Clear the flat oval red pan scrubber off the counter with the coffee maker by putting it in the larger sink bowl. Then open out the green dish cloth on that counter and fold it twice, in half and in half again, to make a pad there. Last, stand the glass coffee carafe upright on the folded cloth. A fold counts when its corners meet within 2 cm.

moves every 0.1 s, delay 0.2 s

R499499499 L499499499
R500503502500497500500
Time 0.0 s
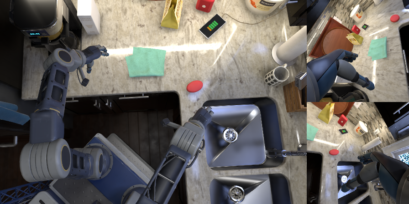C579 R535720278500600500566500575080t513490603i518589604m503590605r489590602e478659188 L442735337500600500433500425081t513510603i518411604m503411605r489410602e431659244

R501509506500493500500t500501500i500499500m500499500r500499500
R502515512500489500500
R503520516500486500500m500498500r500499500
R504523518500483500500m500499500
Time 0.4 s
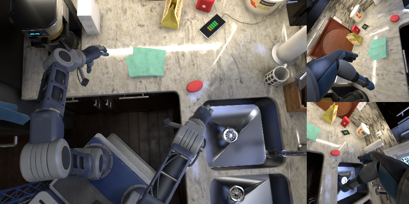C579 R536724281500600500559500581080t513491603i518588604m503589605r489589602e481659191 L442735336500600500433500425081t513510603i518411604m503411605r489410602e431659244

R504524519501482500500t500502501i500499501m500498500r500498500
R505524519501483500500t500501500m500499500r500499500
R505524519500483499500t500501501m500499500r500499500
R504524518500482499500
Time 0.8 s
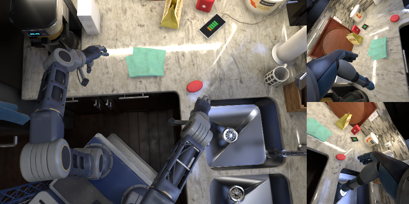C579 R538735289500600500536500593080t513492604i518587605m503587605r490587602e488660202 L442735337500600500433500425081t513510603i518411604m503411605r489410602e431659244

R503524518501482500500
R504523519501482500500
R504523519500482500500t500501500i500499500m500499500r500499500
R504524519500483500500
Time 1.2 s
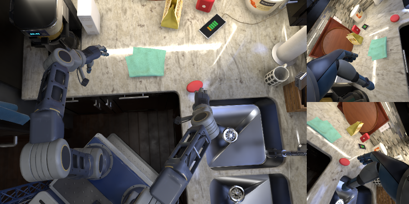C579 R540746298500600500510500600080t513492604i518587605m503587605r490587602e497663214 L442735337500600500433500425081t513510603i518411604m503411605r489410602e431659244

R504524518501483500500i500499500m500499500r500499500
R504523518501482500500m500499500
R504522518500482500500t500501500i500499500m500499500r500499500
R503521517500483500500m500499500
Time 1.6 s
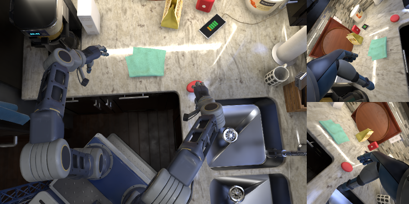C579 R542757307500600500483500599080t513493604i518585605m503586605r490586602e508669225 L442735336500600500433500425081t513510603i518411604m503411605r489410602e431659244

R503520516501483500500
R505524519501487499500
R506531525
R505531526500499500500
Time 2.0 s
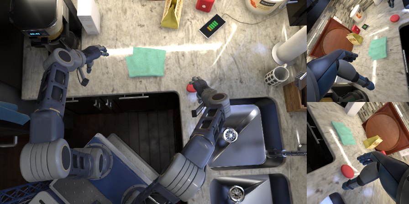C579 R544767315500600500460500592078t513494604i518584605m503585605r490585602e519678235 L442735336500600500433500425081t513510603i518411604m503411605r489410602e431659244

R504525521
R503515513
hold
hold
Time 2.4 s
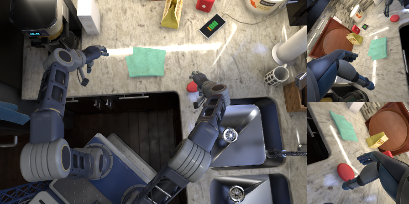C579 R547778325500600500459500591078t513494604i518584605m503585605r490585602e524688244 L442735337500600500433500425081t513510603i518411604m503411605r489410602e431659244

L500499499
hold
hold
R499498499
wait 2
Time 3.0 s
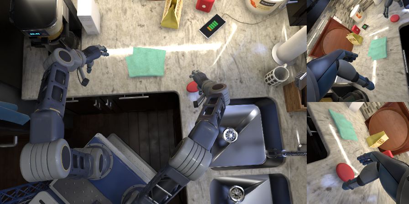C579 R546778325500600500459500591078t513494604i518584605m503585605r490585602e524688244 L442735337500600500433500425081t513510603i518411604m503411605r489410602e431659244

R500500499t500501500i500499500m500498500r500498500
R500506500
R500515501t500502500i500498500m500499500r500497500
R500522502t500509501i500496501m500498500
R501524502t500503500i500498500m500497500r500498500
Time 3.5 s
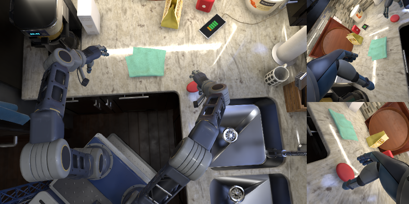C579 R546780325500600500459500591076t513495604i518583605m503584605r490584602e525689245 L442735337500600500433500425081t513510603i518411604m503411605r489410602e431659244

R501519501t500507501i500497500
R500513500t500498500i500500499
R499506499i500501500
R499501499i500501500
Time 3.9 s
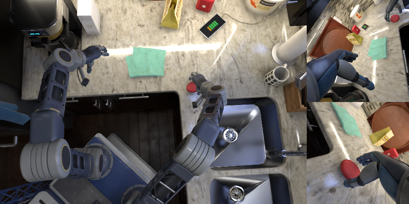C579 R547790326500600500459500591066t513502605i518579605m503581605r490582602e529694247 L442735337500600500433500425081t513510603i518411604m503411605r489410602e431659244

hold
hold
Rt500511500i500488500m500488500r500488500
hold
Rt500510500i500489500m500488500r500489500
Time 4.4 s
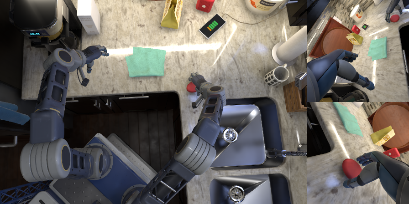C579 R547791326500600500459500591068t513499605i518580605m503580605r490581602e529694247 L442735337500600500433500425081t513510603i518411604m503411605r489410602e431659244

Rt500509500m500495500
Rt500503500i500495500m500495500r500495500
Ri500498500m500499500r500495500
Rt500510499i500494499m500497499
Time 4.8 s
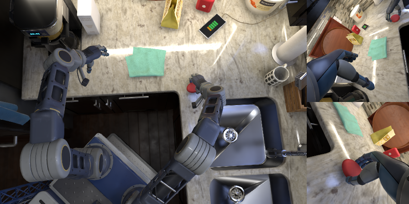C579 R547791326500600500459500591046t513510605i518568606m503568605r490568602e529694247 L442735337500600500433500425081t513510603i518411604m503411605r489410602e431659244

Rt501518497i500491499m500495499
R499496499t501519497i500490499
R499490499t501521496i500487498m500492498r500496500
R500482499i500486498m500490498r500495500
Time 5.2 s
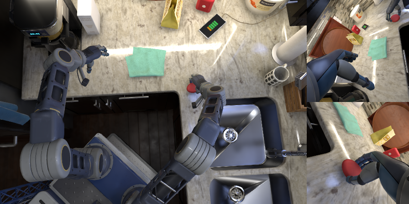C579 R547791326500600500459500591043t513512605i518567605m503567605r490564602e529694247 L442735337500600500433500425081t513510603i518411604m503411605r489410602e431659244

R500474499r500497499
R499471499t501520496i499487498r500496499
R499473499t501521496m500493499r500497499
R500480499e491493499
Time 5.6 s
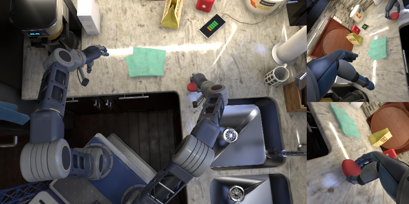C579 R547782326500600500459500591041t513512605i518565605m503565605r490562602e525689245 L442735337500600500433500425081t513510603i518411604m503411605r489410602e431659244

hold
Rt500520496i500488498r500498500
R500499499
Rt500518496i500489498
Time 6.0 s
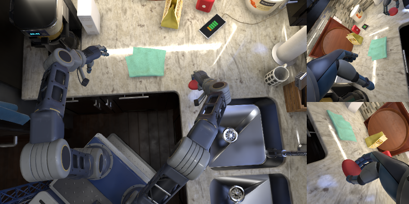C579 R547776326500600500459500591040t513512605i517565605m503565605r489561602e523687244 L442735337500600500433500425081t513510603i518411604m503411605r489410602e431659244

R504499495499503500500t500518497i500490498
R513499489499508500500
R524499482498514500500m501494498
R534499475497520500500
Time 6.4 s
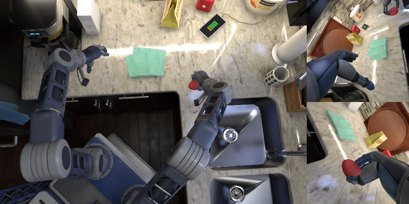C579 R548776325500600499462501593041t513511604i518565605m503565605r489561602e523687243 L442735337500600500433500425081t513510603i518411604m503411605r489410602e431659244

R538499472497523501500
R540499470497524501500
R540499470496524500500t500520496i500489498
R540498471496523500500
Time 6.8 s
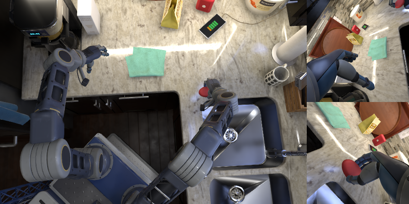C579 R563776314498600496492504600041t513511605i518564605m504565605r489561602e524684239 L442735336500600500433500425081t513510603i518411604m503411605r489410602e431659244

R540499471497523500500
R541499470497524500500
R538501471496524500500e500504507
R535504474496523500500e500507511
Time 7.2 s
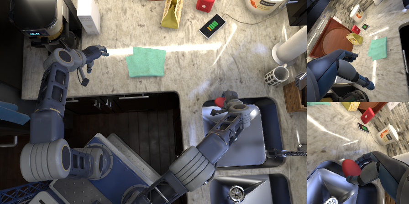C579 R581776301495600492528510596041t513511604i518564605m504565605r489561602e525683237 L442735337500600500433500425081t513510603i518411604m503411605r489410602e431659244

R531512478497521500500e504511511
R527522480497518500500
R519533485498513500500
R511543491499508500500
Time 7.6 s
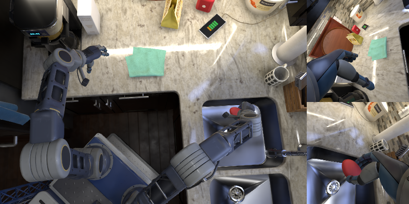C579 R596780290491599489558515580041t513511604i518564605m504565605r489561602e527688242 L442735336500600500433500425081t513510603i518411604m503411605r489410602e431659244

R505549495500505500500
R502550498500504500500
R500550499500503500500
R499551500500503500500
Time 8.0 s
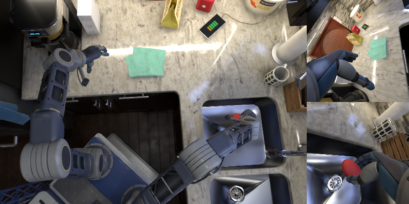C579 R601800286489599488567516572041t513511604i518564605m504565605r489561602e536698244 L442735336500600500433500425081t513510603i518411604m503411605r489410602e431659244

R499551499500504500500
R499550499500504500500
R500546499500503500500
R500539500
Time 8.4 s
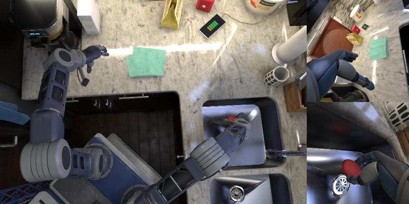C579 R601823286488599488571517568041t513511604i518564605m504565605r489561602e546712245 L442735336500600500433500425081t513510603i518411604m503411605r489410602e431659244

R499530500500501500500
R500520499
R500511500
R500504499
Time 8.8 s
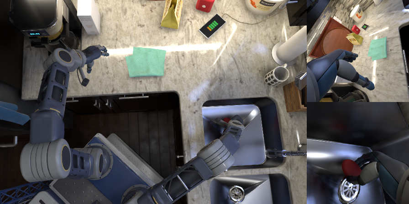C579 R601839287487598488573518566041t513511604i518564605m504565605r489561602e552723244 L442735336500600500433500425081t513510603i518411604m503411605r489410602e431659244

hold
hold
R499498500
hold
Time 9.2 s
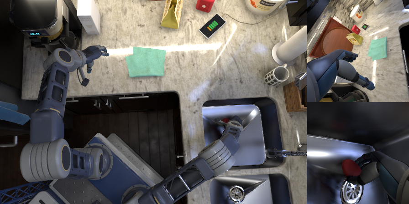C579 R601841286487598488573517566041t513511604i518564605m504565605r489561602e553725244 L442735336500600500433500425081t513510603i518411604m503411605r489410602e431659244

Rt501519497i499490498r501497499
R499499500
hold
hold
Rt501520496i499489498m500494499r500498500
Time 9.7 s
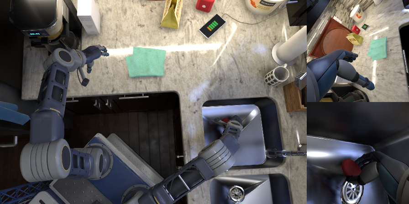C579 R601841287487598488573517566041t513511605i517564605m504565605r490561602e553724244 L442735336500600500433500425081t513510603i518411604m503411605r489410602e431659244

hold
hold
R500501500
R500503500
R499504499
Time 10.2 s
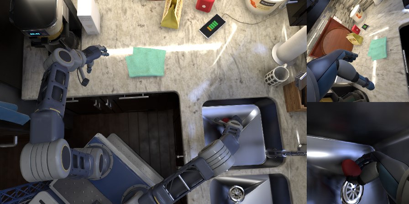C579 R601841287487598488573517566041t513511604i517564605m503565605r490561602e553725244 L442735336500600500433500425081t513510603i518411604m503411605r489410602e431659244

R499504499
R500505499
R500505499
R499505499t500519497i500490499
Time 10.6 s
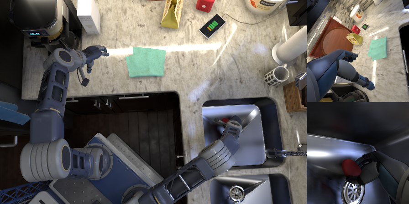C579 R601844287487598488573517566041t513511604i517564605m503565605r490561602e554727244 L442735336500600500433500425081t513510603i518411604m503411605r489410602e431659244

R499505500
R499498499
R499498499
hold
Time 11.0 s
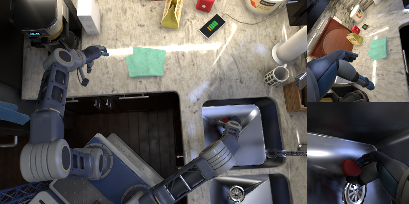C579 R601845287488599489573517566041t513510605i517563605m503564605r490560602e554727243 L442735336500600500433500425081t513510603i518411604m503411605r489410602e431659244

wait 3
Rt500514498i500494499m500496499
Rt500503500i500498500m500499500r500499500
Rt500498500i500502500m500502500r500502500
Rt500497500i500504500m500504500r500504500
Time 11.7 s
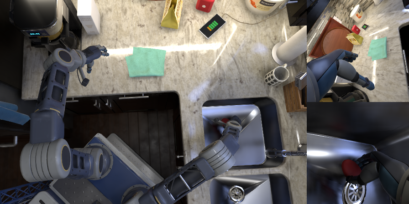C579 R601845287487599488573517566041t513510605i517564606m503565605r490560602e554727244 L442735336500600500433500425081t513510603i518411604m503411605r489410602e431659244

Rt500495500i500508500m500507500r500510500
R499499499t500490500i500513500m500512500r500515500
Rt500493500i500509500m500509500r500513500
Rt499497500
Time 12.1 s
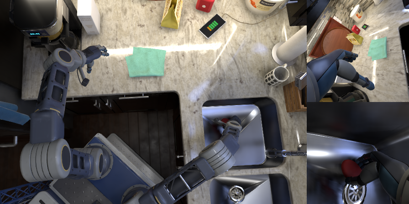C579 R601845287487598488573517566053t513505605i517571606m503570605r490568602e554728244 L442735336500600500433500425081t513510603i518411604m503411605r489410602e431659244

hold
hold
R500487500500499500500
R499473500
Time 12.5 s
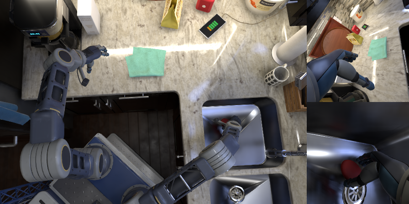C579 R601845287487598488573517566065t512500605i517578606m503578605r490578602e554727243 L442735336500600500433500425081t513510603i518411604m503411605r489410602e431659244

R499460499500498499500
R499452499500497499500
R500448499500497500500
R499447499500497500500 L500500500t500499500r500502500
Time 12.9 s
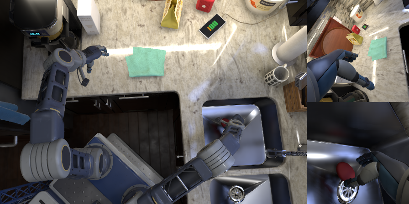C579 R601829287489599488571516569065t512500605i517578606m503578605r490578602e548715244 L442735336500600500433500425081t513510603i518411604m503411605r489410602e431659244

R499447499500497500500 L502503502500499500500t500494502i500503501m500502500
R499448499500497500500 L505506505500498500500t500497501i500504501m500504500r500504500
R499448500500496500500 L508510508500498500500t500490502i500504501m500503500
R498448500500496500500e477475498 L511514510501497500500t500497500i500503500m500504500r500504500
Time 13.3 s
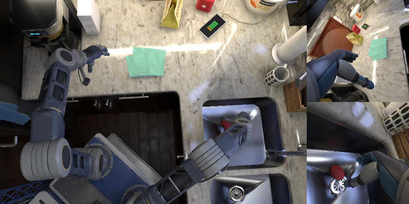C579 R601806287489599488567516572065t512500605i517578606m503578605r490578602e538700243 L443737338500600500435500424081t513507604i518414605m503412605r490413602e431659246

R494449503500497500500e476477499 L512515512501496500500t500493501i500504501m500502500r500503500
R488452509501496500500t500503500i500497500m500498500r500498500e476479498 L511514512500496499500t500483501i500511502m500506501r500505500
R476463519502492500500i500499500 L511514512500497499500t500499500i500501500m500501500
R465475529502487499500i501497500m500496500r500496500 L512514512501497500500t500491500i500505500m500504500r500504500
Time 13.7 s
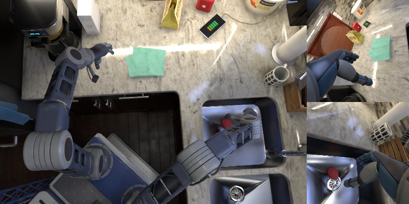C579 R598784289490599488563515576064t512501605i517577606m503577605r490578602e528689242 L448743343500600500439500421066t513497606i518420606m503417605r490417602e432660252

R458486535502486499500t500503500i501497500 L512514512501496500500t500506498i500498498m500504499r500504500
R456493536503487500500t500501500i501500500m500499500r500496500 L511515511500496500500t500503499i500500499r500505500
R455497537503487500500t500508500i500497500m500498500 L511515511500497500500t500503499i500501499m500505500r500504500
R456497537502487499500t500503500i500497500m500495500r500496500 L512514511501497500500t500496500i500503500m500502500r500504500
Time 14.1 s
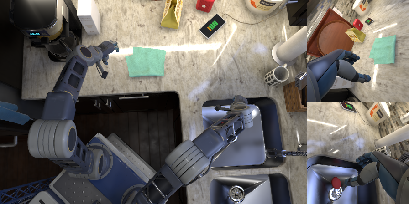C579 R581777304493599490547512587057t513504605i518574606m503574605r490573602e520684242 L454750349500600500443500418061t513496605i518422605m503421605r490423602e433662259

R455497537502487499500 L512514512501496500500t501482499i500510500m500505500r500504500
R455497537503488500500t500502500i500497500m500495500r500496500 L512514512501496500500t500497500i500505500m500505500r500505500
R456497536503488500500i500496500e486503513 L511514511500496499500t500500499i500505500m500505500r500504500
R456497536503487499500t500503500m500496500r500496500 L511514511500496499500t499501500i500504500m500505500r500505500
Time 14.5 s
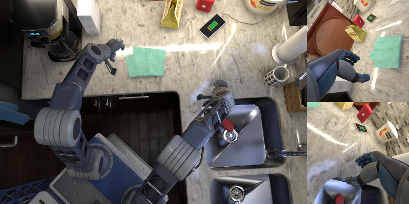C579 R562776321496600492529508595049t513508605i518571606m503569605r490569602e514684246 L460757354500600501447501415045t513486605i518430605m504427605r490428602e436664267

R455497537503487499500t500503500i500496500 L512515512501497500500i500504500m500505500r500504500
R455497537503487500500t500503500i500495500m500496500r500496500 L512515511501497500500t500496500i500505500m500505500r500505500
R455496537503487500500t500504500i500495500 L511514511500496500500t500497500i500504500m500505500r500504500
R456497536503487499500t500504500i500495500m500496500r500496500 L511513511500497500500t500496500i500505500m500505500r500505500
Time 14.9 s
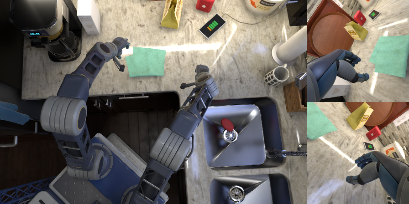C579 R543775338498600496510504599041t513512605i518566606m503565605r490565602e509687252 L465764360501600501452501412041t512487605i518434605m504433605r490434602e438667275

R456497536502488499500t500505500 L510513510501497500500t500496500i500504500m500505500r500504500
R456498536502488500500t500505500i500496500m500496500r500496500 L509513509501496500500t500496500m500501500r500505500
R457503535503488500500t500503499i500497499m500499499 L510516510500497500500t501483496i500509498m500504499r500503500
R461510532503488499500t500508498i500494499m500497499e489524521 L512520511500498500500t500495499i500504500m500502500
